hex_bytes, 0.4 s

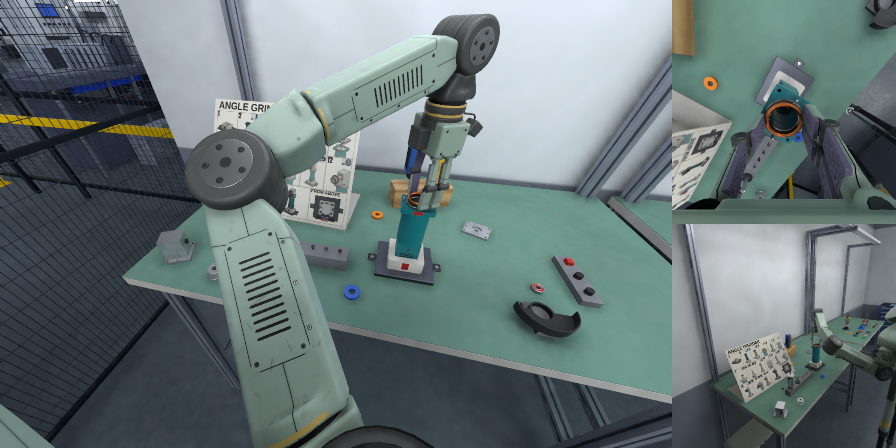R 175 267 431, -2 100 -1, 29 0 -96, 48. Base. Head 23 39. Camera 479, 0 63 78, 100 0 0

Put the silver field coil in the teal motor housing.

7F880584C800800800AE9800800800800800
